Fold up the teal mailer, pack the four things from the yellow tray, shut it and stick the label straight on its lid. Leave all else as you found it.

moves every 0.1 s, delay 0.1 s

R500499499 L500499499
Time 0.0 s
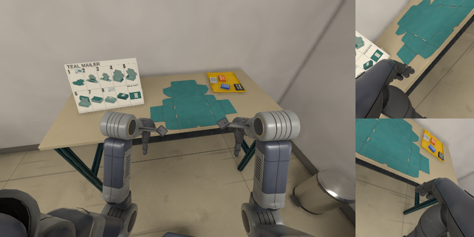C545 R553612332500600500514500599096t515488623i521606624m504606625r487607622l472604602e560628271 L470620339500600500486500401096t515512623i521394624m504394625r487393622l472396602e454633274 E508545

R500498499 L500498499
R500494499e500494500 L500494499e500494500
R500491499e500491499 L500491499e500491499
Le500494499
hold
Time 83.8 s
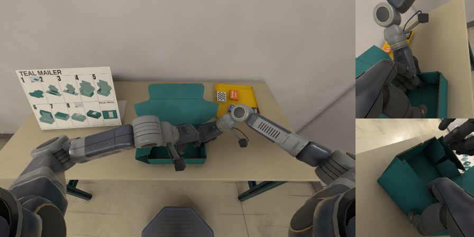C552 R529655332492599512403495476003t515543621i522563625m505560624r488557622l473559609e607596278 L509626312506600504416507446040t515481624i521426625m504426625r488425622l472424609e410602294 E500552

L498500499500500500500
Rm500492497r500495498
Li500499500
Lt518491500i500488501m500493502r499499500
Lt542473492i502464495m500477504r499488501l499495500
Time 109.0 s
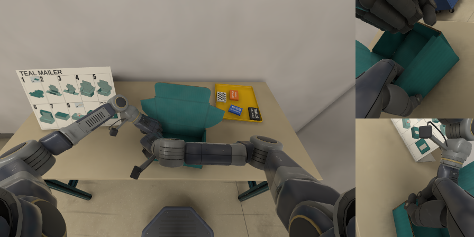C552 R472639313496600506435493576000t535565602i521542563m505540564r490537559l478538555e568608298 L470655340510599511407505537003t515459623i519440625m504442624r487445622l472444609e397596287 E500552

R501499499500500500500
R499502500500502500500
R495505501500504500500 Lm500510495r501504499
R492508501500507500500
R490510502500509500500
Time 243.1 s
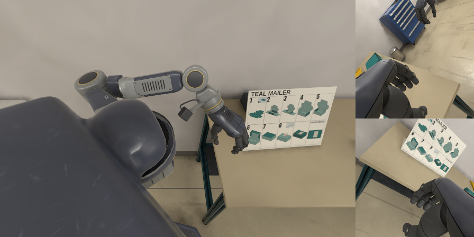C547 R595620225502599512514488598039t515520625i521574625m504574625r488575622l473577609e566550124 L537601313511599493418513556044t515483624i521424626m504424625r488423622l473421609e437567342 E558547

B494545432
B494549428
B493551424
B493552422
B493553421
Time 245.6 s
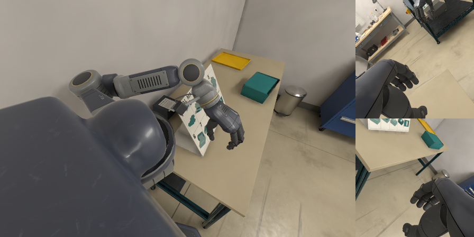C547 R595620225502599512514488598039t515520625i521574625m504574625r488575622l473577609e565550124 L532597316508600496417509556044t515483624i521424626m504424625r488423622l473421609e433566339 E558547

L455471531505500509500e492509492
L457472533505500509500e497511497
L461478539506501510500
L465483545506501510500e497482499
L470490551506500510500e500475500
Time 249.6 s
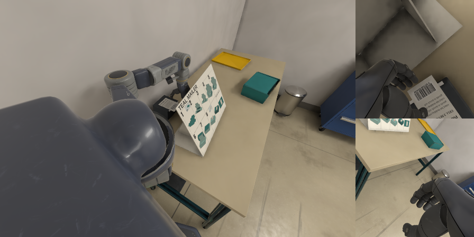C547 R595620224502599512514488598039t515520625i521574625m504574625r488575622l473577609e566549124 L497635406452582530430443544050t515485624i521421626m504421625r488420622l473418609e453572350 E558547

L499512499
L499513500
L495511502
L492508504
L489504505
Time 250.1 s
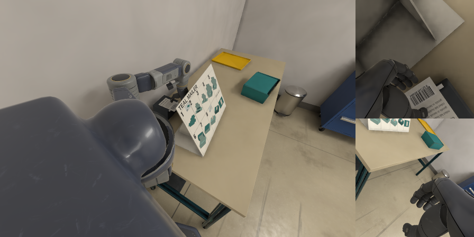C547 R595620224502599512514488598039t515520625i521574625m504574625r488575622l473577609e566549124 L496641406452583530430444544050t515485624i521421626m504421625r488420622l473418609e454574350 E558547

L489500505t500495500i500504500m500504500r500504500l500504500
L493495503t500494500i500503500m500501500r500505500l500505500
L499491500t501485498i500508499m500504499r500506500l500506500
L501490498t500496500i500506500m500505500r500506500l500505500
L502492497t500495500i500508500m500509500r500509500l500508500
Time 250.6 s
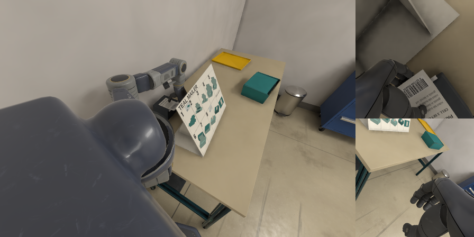C547 R595620224502599512514488598039t515520625i521574625m504574625r488575622l473577609e566549124 L493640409453583530430444544035t515475623i521427625m504424625r488426622l473424609e453573350 E558547

L502494497t500493501i500511500m500511500r500513500l500512500
L502496497t500498500i500505500m500505500r500506500l500505500
L503499497t500497500i500505500m500505500r500506499l500505500
L503501497t500497500i500505500m500504500r500506499l500505500
Lt500497500m500505500
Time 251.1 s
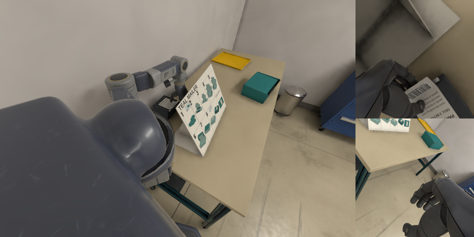C547 R595620224502599512514488598039t515520625i521574625m504574625r488575622l473577609e566549124 L495639408453583530430444544020t515471624i521437625m504435625r488438622l473435609e453573350 E558547

Lt500496500i500505500m500505500r500505500l500506500
Lt500496500i500505500m500505500r500504500l500506500
Li500505500m500505500r500504500l500506500
Lt500496500i500506500m500505500r500505500l500506500
Lt499496500i500505500m500505500
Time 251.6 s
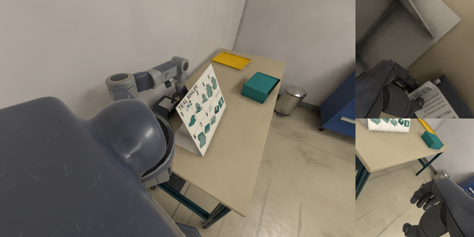C547 R595620224502599512514488598039t515520625i521574625m504574625r488575622l473577609e566549124 L495639407453583530430444544008t516466624i521444626m504443625r487445621l472444609e453573350 E558547

Lt499496500m500505500
L500498499t500495500m500504500
L501496498t500498500i500503499m500501500r500502500l500501500
L502493497t502485494i499511496m500503498r500504500l500504500
L503491497t503473486i498517492m501507495
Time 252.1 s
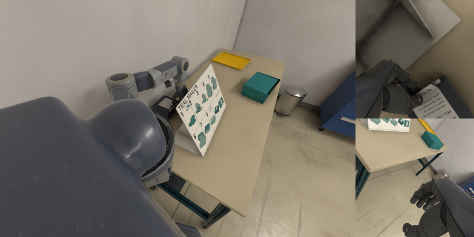C547 R595620224502599512514488598039t515520625i521574625m504574625r488575622l473577609e566549124 L495638407453583530430444544000t515462625i521448626m504448626r487449621l472448609e453573350 E558547

L503489497t505467482i498520490m501509494e500491501
L503487497
L501484498t504469484i496520490m500511495
L500481499
L497478500
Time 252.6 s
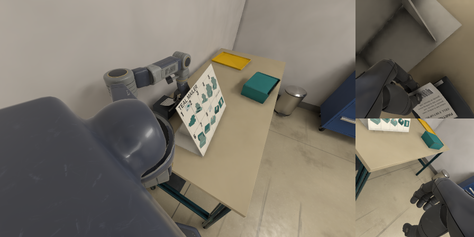C547 R595620224502599512514488598039t515520625i521574625m504574625r488575622l473577609e566549124 L497632406453583531430444544000t515458623i521450625m505448625r487453621l472451609e453569350 E558547

L495475501m500511494
L493471503
L492470503
L493470503e500484500
L494473503e501483500
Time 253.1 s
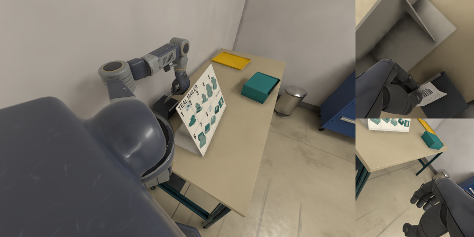C547 R595620224502599512514488598039t515520625i521574625m504574625r488575622l473577609e566549124 L494618408453583531430444544000t515458623i522450626m502448625r487453621l472451609e452563350 E558547

L495479502
L496485501
L498490500
hold
Lt504470484i497522489m503512493
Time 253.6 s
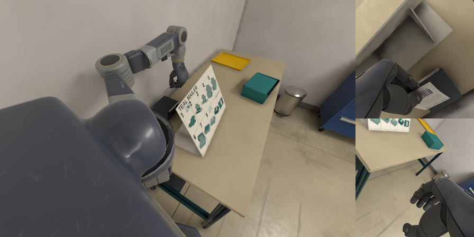C547 R595621224502599512514488598039t515520625i521574625m504574625r488575622l473577609e566550124 L492608409453583530430444544000t515458623i522450626m502448625r487453621l472451609e452558350 E558547

hold
hold
hold
hold
B501497504
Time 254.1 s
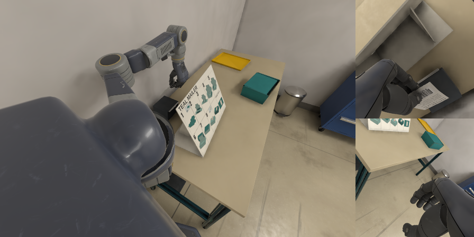C547 R595621224502599512514488598039t515520625i521574625m504574625r488575622l473577609e566550124 L492609409453583530430444544000t515458623i521450626m503448625r487453621l472451609e452558350 E558547

B502490512
B503483522
B504476530
B506470538
B508464545
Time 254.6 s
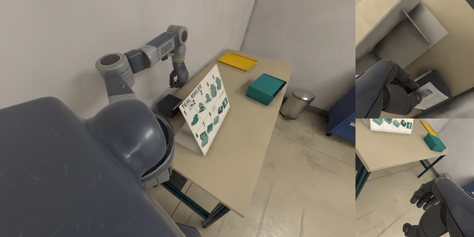C547 R596621224502599511514488598039t515520625i521574625m504574625r488575622l473577609e567550123 L492609409453583530430444544000t515458623i521450626m503448625r487453621l472451609e453558349 E558547

B509459552
B510455558
B512451564
B513447569
B513444573
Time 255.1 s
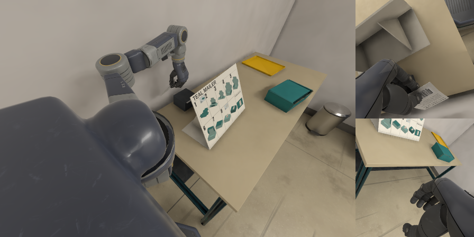C547 R596621224502599512514488598039t515520625i521574625m504574625r488575622l473577609e567550124 L492609409453583530430444544000t515458623i521450626m503448625r487453621l472451609e453558350 E558547

Lt504471485 B514441576
B515439578
B515439579
B515439579
B515439579
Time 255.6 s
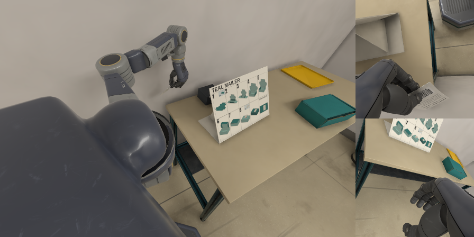C547 R595621225502599512514488598039t515520625i521574625m504574625r488575622l473577609e567550124 L492608409453583530430444544000t515458623i521450626m503448625r487453621l472451609e453558351 E558547

B515440578
B514442575
B513444571
B512447567
B512452563
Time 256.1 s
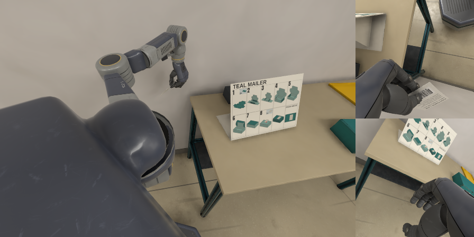C547 R595621225502599512514488598039t515520625i521574625m504574625r488575622l473577609e566550124 L492608409453583530430444544000t515458623i521450626m503448625r487453621l472451609e452558351 E558547

B510456557
B508461550
Lm502513492 B507466543
B506472536
Li498523488m501512493 B505478528
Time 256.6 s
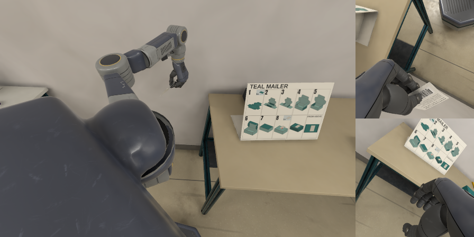C547 R595621225502599512514488598039t515520625i521574625m504574625r488575622l473577609e566550124 L492608409453583531430444544000t515458623i521450626m504448625r487453621l472451609e452558351 E558547

Lm498510494 B503485519
B501492511
B501497504
B502497502
B504492504
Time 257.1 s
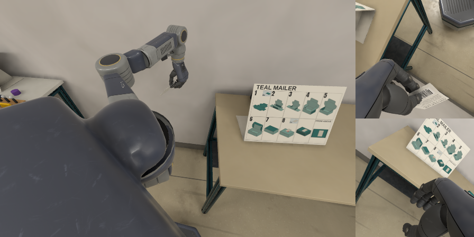C547 R595621225502599512514488598039t515520625i521574625m504574625r488575622l473577609e566550124 L492608409453583531430444544000t514458623i521450625m506448625r487453621l472451609e452558350 E558547

B506487507
L503497496500500500500 B509482509
Li498522489m499512494 B512478511
B514474514
B516470516
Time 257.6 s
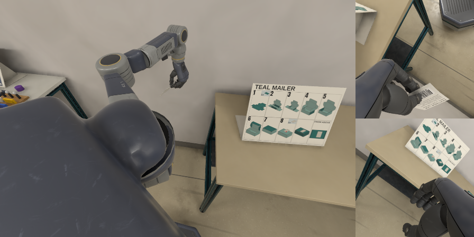C547 R596621224502599512514488598039t515520625i521574625m504574625r488575622l473577609e567550124 L492608409453583530430444545000t514458623i521450625m507448625r487453621l472451609e453558350 E558547

Lt505471485m496512493 B518465519
B520462521
B522458522
B524455524
B526452526
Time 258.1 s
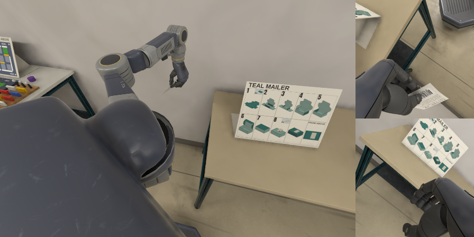C547 R596621224502599511514488598039t515520625i521574625m504574625r488575622l473577609e567550123 L492609409453583530430444545000t514459623i521450625m501449625r487453621l472451609e453558350 E558547

B528449527
B529446529
B530444531
Lt506471485m504513492 B532442531
B533440532
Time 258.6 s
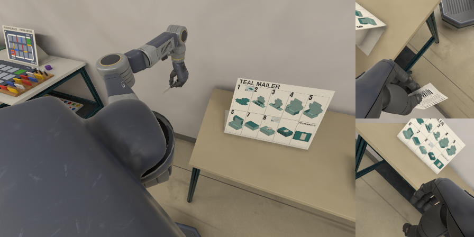C547 R595621225502599511514488598039t515520625i521574625m504574625r488575622l473577609e567550124 L492609409453583530430444545000t514459623i521450625m501449625r487453621l472451609e452558350 E558547

B533439533
B534438534
B535437534
B535437534
B534437534
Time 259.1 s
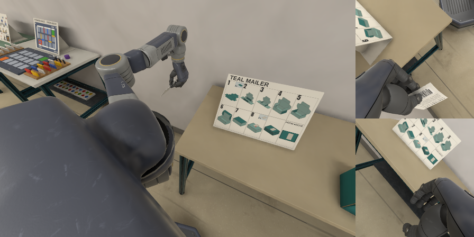C547 R595621225502599512514488598039t515520625i521574625m504574625r488575622l473577609e567550124 L492608409453583530430444544000t515459623i521450626m502449625r487453621l472451609e452558350 E558547

B534437534
B534437534
Lt504471485i497523488 B534438533
B533440532
B532442531
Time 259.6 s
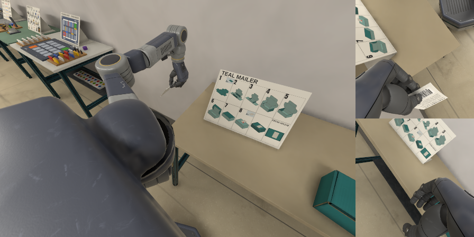C547 R595621225502599512514488598039t515520625i521574625m504574625r488575622l473577609e566550124 L492608409453583530430444544000t515459623i521450625m502449625r487453621l472451609e452558350 E558547

B531443531
B530445530
B528448528
B526451526
B525454525
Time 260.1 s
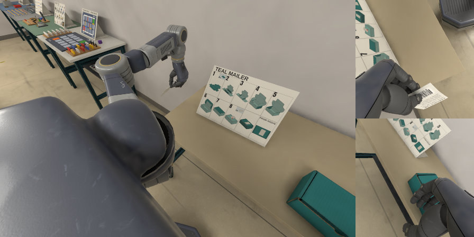C547 R595621225502599512514488598039t515520625i521574625m504574625r488575622l473577609e566550124 L492608409453583530430444544000t515459623i521450625m502449625r487453621l472451609e452558350 E558547

B523457523
B521461521
B519465519
B517468517
Lt504472486m503514492 B514472515
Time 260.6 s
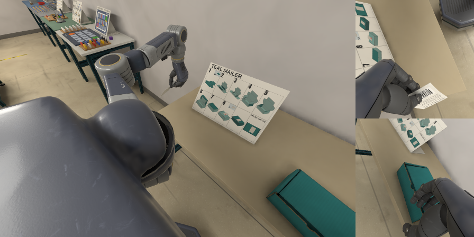C547 R595621225502599512514488598039t515520625i521574625m504574625r488575622l473577609e566550124 L492608409453583530430444544000t515459623i521450625m502449625r487453621l472451609e451558351 E558547

L498500500 B512477513
B510482510
Lm499511494 B507486507
B505490505
B502495503
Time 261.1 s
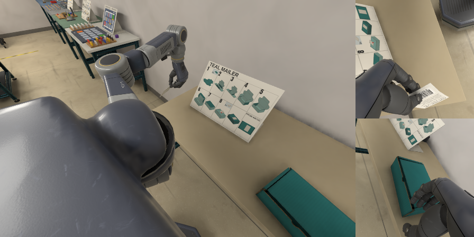C547 R595621225502599512514488598039t515520625i521574625m504574625r488575622l473577609e565550124 L492608409453583530430444544000t515459623i522450625m505449625r487453621l472451609e451558350 E558547

Lm502513492
hold
hold
Lm499511494
hold
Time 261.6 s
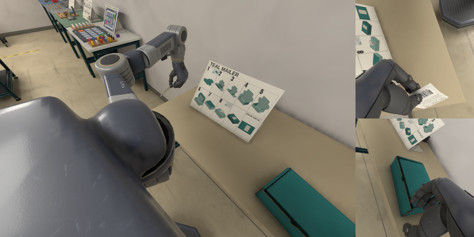C547 R595621224502599512514488598039t515520625i521574625m504574625r488575622l473577609e566550124 L492608409453583530430444544000t515459623i522451625m506449625r487453621l472451609e452558350 E558547

hold
Li497523487m503513491
hold
hold
Lm500510494
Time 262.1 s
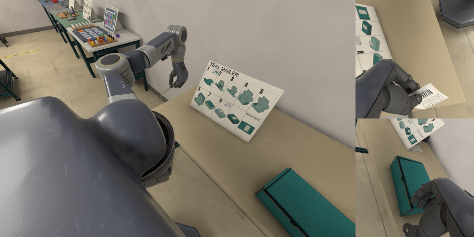C547 R595621224502599512514488598039t515520625i521574625m504574625r488575622l473577609e566550124 L492608409453583530430444544000t515459623i521451625m505449624r487453621l472451609e452558350 E558547

E492500
Lm498509495 E471502
E439505
E406508
Li498523488m501512493 E380510
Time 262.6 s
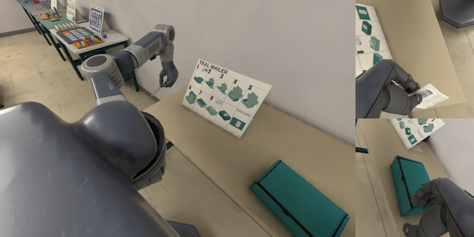C548 R595621235501599512503488599039t515520625i521574625m504574625r488575622l473577609e577550132 L472608407450583525426444537000t514459623i521451625m504449624r487453621l472451609e439558344 E552548

E365512
E365512
Lt505471486m500511494 E378511
E405508
Li498522488m498510495 E440505
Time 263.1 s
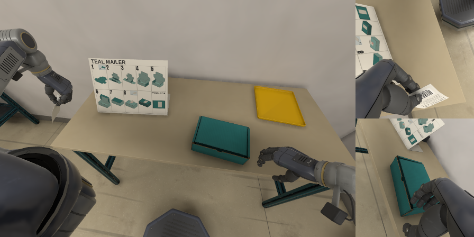C551 R570620296493599509439488578039t515520625i521574625m504574625r488575622l473577609e622549205 L365607350445583487419444481000t514459623i520451625m507449624r487453621l472451609e380557281 E512551

Lm496509495
hold
Lt506471485m500512493
hold
Lm503513492
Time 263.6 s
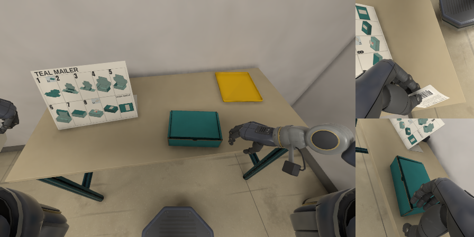C552 R555620310491599508424488564039t515520625i521574625m504574625r488575622l473577609e625548232 L344607320449583476425444464000t514459624i521451625m503449625r487453621l472451609e373557255 E500552

hold
L502499499
L514500501500504500500
L530500504500510500500
L545501507501515501500e499503496
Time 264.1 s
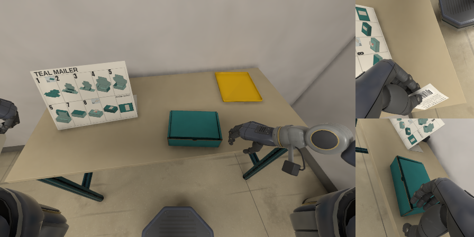C552 R555620310491599508424488564039t515520625i521574625m504574625r488575622l473577609e625548232 L348607321448583478424444468000t514460624i521451625m502450624r487453621l472451609e373557254 E500552

L557501508501518501500e500500498
Re500501501 L562502508500519500500e501501504
L562501509500519500500e501504510
L561501510501520500500e503500517
L561503510500520500500
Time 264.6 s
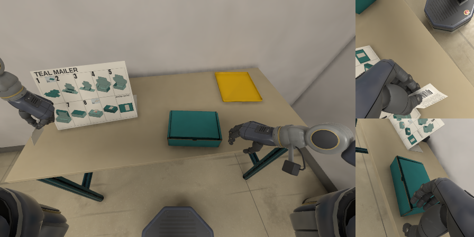C552 R555620310491599508424488564039t515520625i521574625m504574625r488575622l473577609e625549232 L376608326443582496418443493000t514460624i521451625m502450624r487453621l472451609e372558255 E500552

L561502509500520500500
L561501509501520500500e508501530
L561502509501519500500t505470485i497523488m504513492e512498535
L561503509500519500500e515499538
L560502509500520500500e518500539
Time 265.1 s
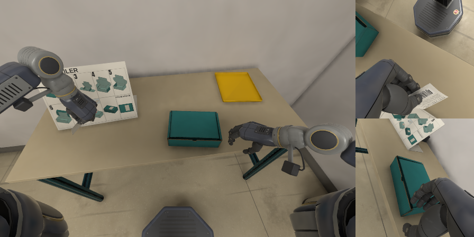C552 R555620310491599508424488564039t515520625i521574625m504574625r488575622l473577609e625549232 L410610333445581519422442524000t515460624i521451625m502450624r487453621l472451609e376559270 E500552

L560501509501520501500e523501542
L560502509501520501500e526500541
R500500500t500502500i500498500m500497500r500497500l500497500 L559503510500520500500e532498541
R500501511501496501500t500505499m500499500 L559502510500520500500e535501539
R500502525501490501500t500502500i500499500m500498500l500498500 L559501510501520500500e538501536
